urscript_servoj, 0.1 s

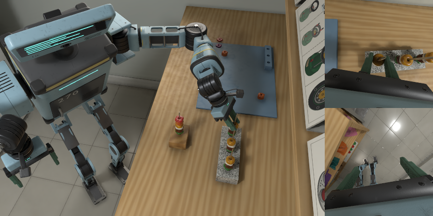R joints 3 133 39 113 127 -81 43, 431 -291 243, 0 0 -100, 0 -100 0, 110. L joints 117 57 -87 96 -122 77 66, 641 393 110, 53 23 -82, 41 -91 0, 30. Torso joints 382. Base. Camera 1048 -246 1055, -53 38 -76, 62 78 -4
servoj([0.0605, 2.3140, 0.6890, 1.9642, 2.2216, -1.4203, 0.7582]) # right
rq_move(0) # right
servoj([2.0483, 0.9983, -1.5126, 1.6815, -2.1321, 1.3371, 1.1576]) # left
rq_move(186) # left
set_torso([0.382])
set_base([0.000, 0.000, 0.0000])

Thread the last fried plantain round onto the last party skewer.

servoj([2.0509, 0.9949, -1.5145, 1.6820, -2.1347, 1.3459, 1.1566]) # left
rq_move(144) # left
set_base([0.000, 0.000, 0.0001])
